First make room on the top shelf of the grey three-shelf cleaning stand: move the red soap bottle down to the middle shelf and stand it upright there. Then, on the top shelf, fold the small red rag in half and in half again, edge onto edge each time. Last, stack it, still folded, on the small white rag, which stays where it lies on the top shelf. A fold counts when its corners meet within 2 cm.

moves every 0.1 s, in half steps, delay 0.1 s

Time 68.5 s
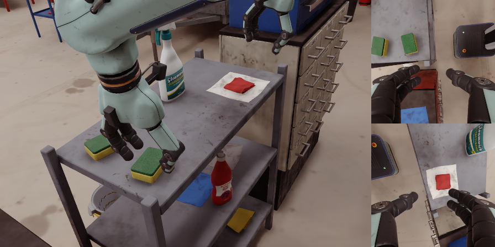C534 R554595494487598517440479577070t500453676i515545678m485546678e634499436 L477596368506598521582508443060t500542676i515459678m485460678e539502300

hold
R500500500
hold
hold
hold
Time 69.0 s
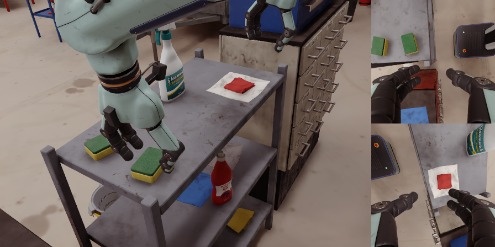C534 R556593492487598516440479577070t500453676i515545678m485546678e636498435 L477596368506598521582508443060t500542676i515459678m485460678e539502300

hold
hold
hold
hold
hold
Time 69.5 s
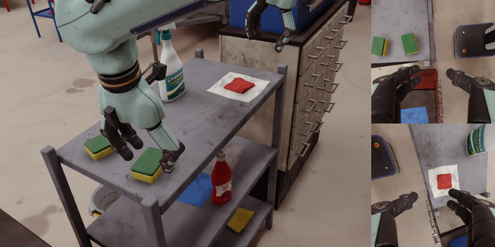C534 R556593492487598516440479577070t500453676i515545678m485546678e636498435 L477596368506598521582508443060t500542676i515459678m485460678e539502300

done
